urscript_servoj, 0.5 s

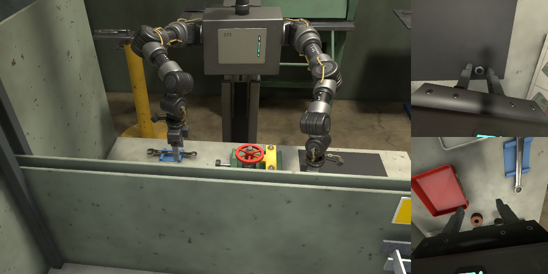R joints 109 18 -126 74 -65 26 59, 628 -240 149, 0 0 -100, -100 6 0, 72. L joints 87 13 -114 41 -71 16 13, 670 267 18, 0 0 -100, 95 -31 0, 33. Torso joints 731. Camera 1691 -22 1019, -80 -8 -60, -7 100 -4
servoj([1.9090, 0.3204, -2.2072, 1.2940, -1.1426, 0.4464, 1.0319]) # right
rq_move(88) # right
servoj([1.5185, 0.2259, -1.9873, 0.7112, -1.2443, 0.2808, 0.2260]) # left
rq_move(178) # left
set_torso([0.731])

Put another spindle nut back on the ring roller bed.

servoj([1.5231, 0.2293, -1.9853, 0.7160, -1.2485, 0.2807, 0.2257]) # left
rq_move(254) # left
